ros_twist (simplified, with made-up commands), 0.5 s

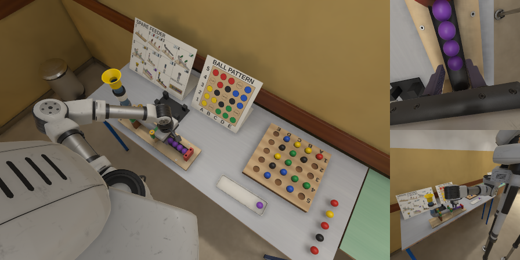R 586 39 836, 0 0 -100, -93 36 0, 42. Base. Camera 206 -206 1770, 44 13 -89, 27 -96 -1

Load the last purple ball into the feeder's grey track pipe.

twist: {linear: {x: -0.019, y: -0.050, z: 0.065}, angular: {x: 0.00, y: 0.00, z: 0.00}}
gripper: {position: 0.046}
cmd_vel: {linear: {x: 0.000, y: 0.000}, angular: {z: 0.000}}
